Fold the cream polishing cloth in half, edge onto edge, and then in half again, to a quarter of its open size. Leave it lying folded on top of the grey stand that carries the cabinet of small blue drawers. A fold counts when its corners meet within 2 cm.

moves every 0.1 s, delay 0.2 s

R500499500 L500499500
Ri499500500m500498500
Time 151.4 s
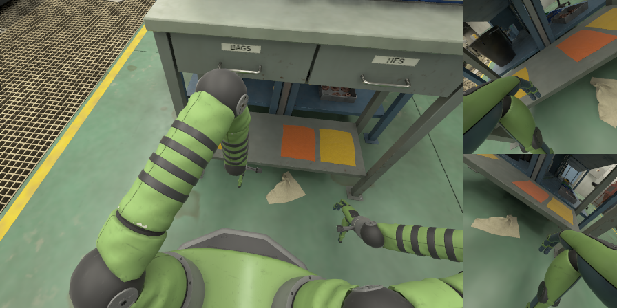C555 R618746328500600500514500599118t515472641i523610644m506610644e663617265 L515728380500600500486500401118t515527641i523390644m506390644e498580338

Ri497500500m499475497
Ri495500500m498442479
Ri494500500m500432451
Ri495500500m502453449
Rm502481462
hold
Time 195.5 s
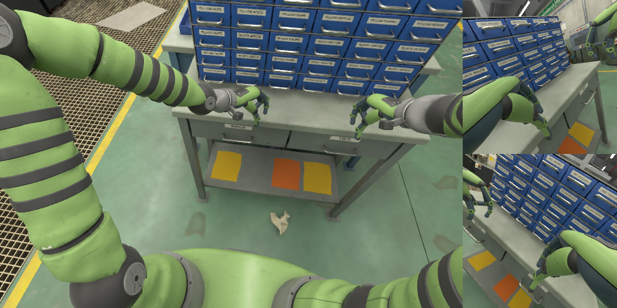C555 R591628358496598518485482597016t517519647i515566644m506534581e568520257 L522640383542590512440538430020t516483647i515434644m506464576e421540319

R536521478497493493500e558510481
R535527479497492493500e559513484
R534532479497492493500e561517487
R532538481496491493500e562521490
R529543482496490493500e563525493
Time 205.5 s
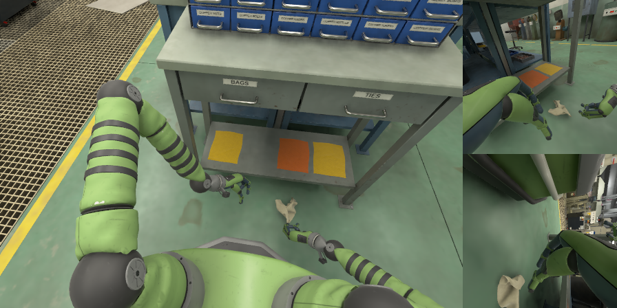C556 R578786334504570572400505502016t517519647i515566644m506534581e641686232 L516734349538590480438509422020t516483647i515434644m506464577e433605356

R500522500e507521507 L500523500e500524499
R500518500e510514510 L500518500e499519499
R500512500e508509509 L500512500
hold
hold
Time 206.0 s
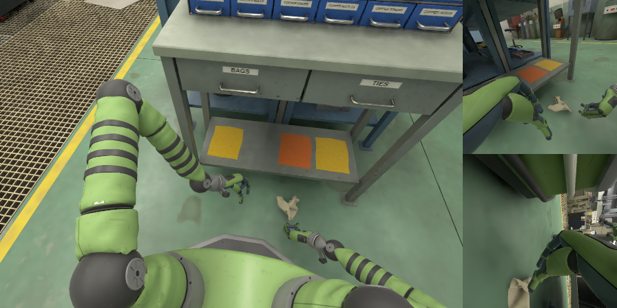C555 R579781339504570572400505501016t517519647i515566644m506534581e645680241 L516730354538590480438509422020t516483647i515434644m506464577e433601359

hold
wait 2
R499501500
R498505499500500499500
R496510499500501498500
R496515499
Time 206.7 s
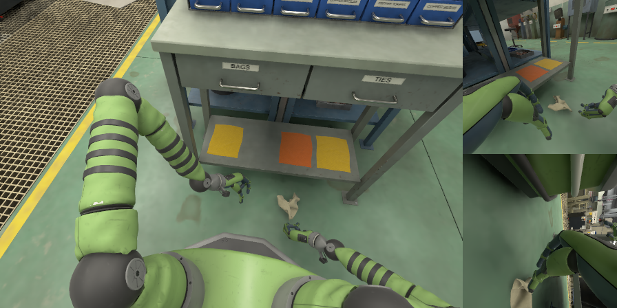C555 R577783340504570572400505500016t517519647i515566644m506534581e643682242 L515731354538590480438509422020t516483647i515434644m506464577e431602360

R496518500501501497500e504493538
R497520500502500497500e501494541
R497520501504499496500e503488555
R501518501505498497500e500487558
R503514503507497498500e498485559
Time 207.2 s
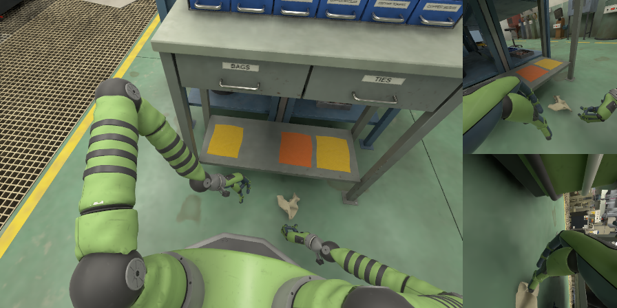C555 R575789340507569572400508501016t517519647i515566644m506534581e645679256 L515731354538590480438509422020t516483647i515434644m506464577e431602360

R505509504508495499500e495484558
R506504506508494501500e493484556
R507500507508493502500e491484552
R506497508507493502500e491485546
R505495508506494502500e491487538
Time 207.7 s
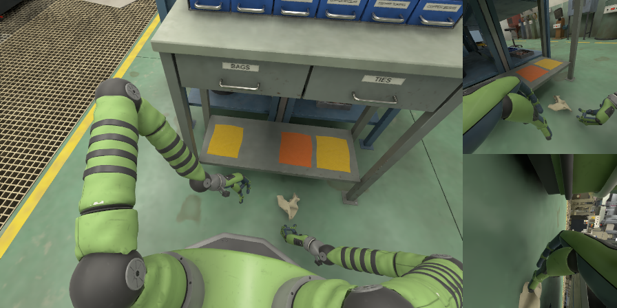C556 R573791334503561579400509497016t517519647i515566644m506534581e639671270 L511729346538590480438509422020t516483647i515434644m506464577e427600352

R504495506504495502500e492490529
R503496504e494493519
R501497502501498501500
hold
hold
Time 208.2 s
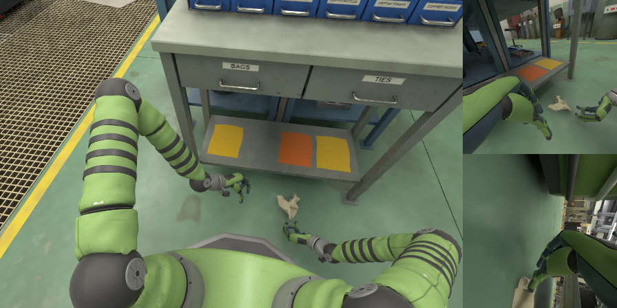C555 R578792344496556583401507490016t517519647i515566644m506534581e640669289 L515731354538590480438509422020t516483647i515434644m506464577e431602360

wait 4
R501500501
hold
hold
R500499500
hold
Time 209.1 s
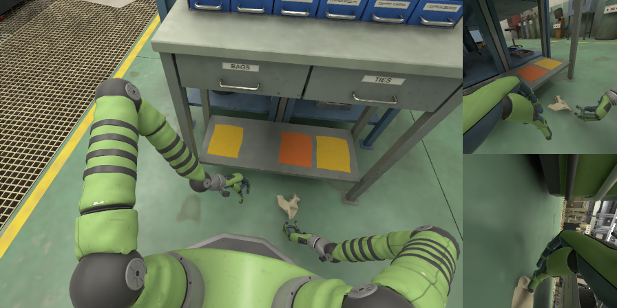C556 R574790337496556583401507490016t517519647i515566644m506534581e636666282 L511729346538590480438509422020t516483647i515434644m506464577e427600352

hold
R499504505501500500500
R499510509
R498514513
R499515514
R499514514
R499512513
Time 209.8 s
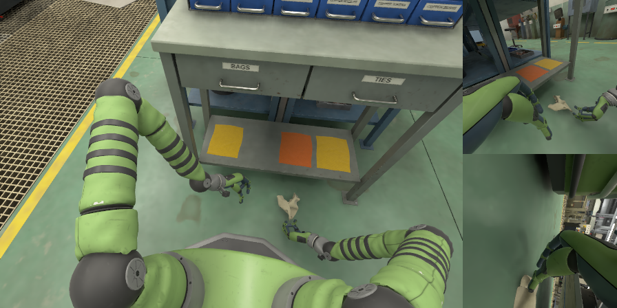C556 R574794340496556583401507490016t517519647i515566644m506534581e633669284 L511729346538590480438509422020t516483647i515434644m506464577e427600352

R500510512
R499509511
R500506508
hold
hold
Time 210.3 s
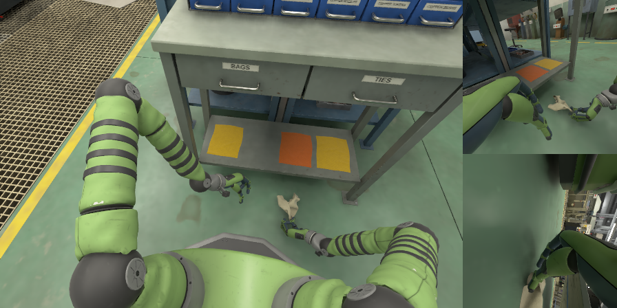C556 R574798345496556583401507490016t517519647i515566644m506534581e629673287 L511729346538590480438509422020t516483647i515434644m506464577e427600352

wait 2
Rt499505499i500495500
Rt498505500m501499500
Rt498505500i500495500
Rt498505500i499495500
Ri500495500
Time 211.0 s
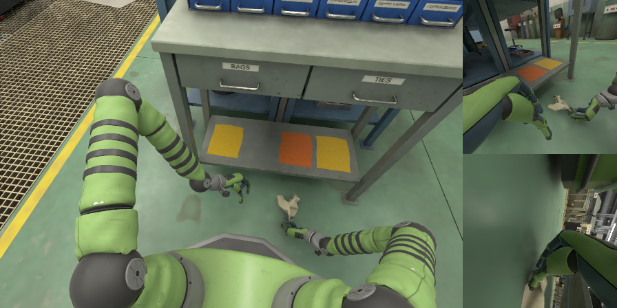C556 R574798345496556583401507490009t516523647i515561644m506534580e628673287 L511729346538590480438509422020t516483647i515434644m506464577e427600352

Ri500495500
Rt498504500i500494500
Ri500494500
Ri500494500
Rt499503499i500494499
